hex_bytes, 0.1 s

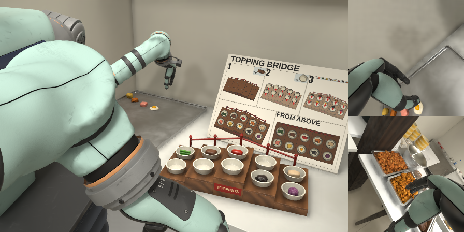R 13 273 222, 0 100 0, 98 0 -19, 81, tips 13 -10 103, 18 89 104, 3 89 105. L -20 427 1186, -8 100 2, -33 0 -94, 16, tips 12 -19 104, 13 -60 105, 5 -36 62. Base. Camera 557, 0 43 90, 100 0 0

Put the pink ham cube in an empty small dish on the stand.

80080080080080080000080080080080080080080080080071E7A983C7FF7F7806CC2800800800800800800800800800800800800
